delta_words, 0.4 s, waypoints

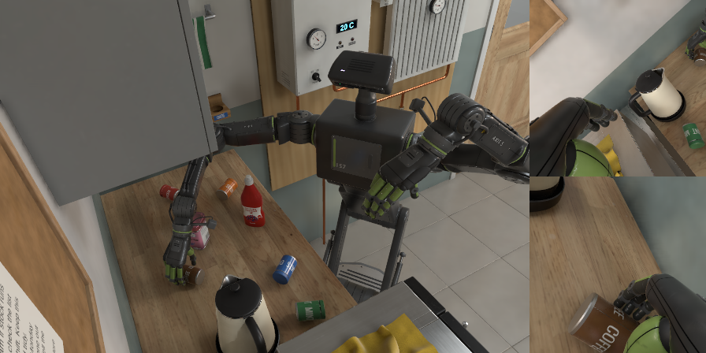R -351 1058 852, 3 100 5, -37 6 -93, 63, tips 15 7 125, 21 86 126, 4 85 125, -13 85 122, -27 82 111. L 214 616 656, -7 100 -1, 94 7 33, 96, tips 15 12 123, 21 -106 124, 4 -106 125, -13 -107 122, -28 -104 102. Base. Camera 2002, -6 62 78, 100 9 0

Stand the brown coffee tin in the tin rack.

R up 1 close 13t500506500i500493500m500492500r500492500l499506498 L right 0 B500500500
